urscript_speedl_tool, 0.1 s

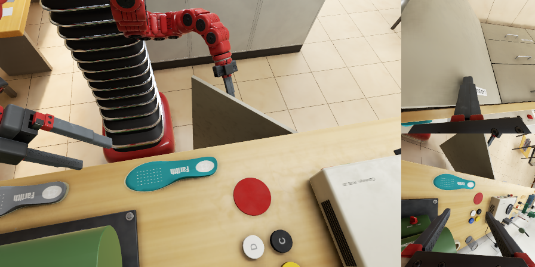R -191 400 164, 62 79 6, 76 -61 22, 80. L 135 761 543, 29 70 -66, 92 0 40, 0. Camera 1579, 1 89 46, 100 -2 0

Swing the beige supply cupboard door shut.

speedl(in_tool([0.000, 0.000, 0.000, 0.00, 0.00, 0.00]), a=5) # right
rq_move(0) # right
speedl(in_tool([-0.074, -0.151, 0.096, -0.01, -0.08, -0.01]), a=5) # left
rq_move(254) # left
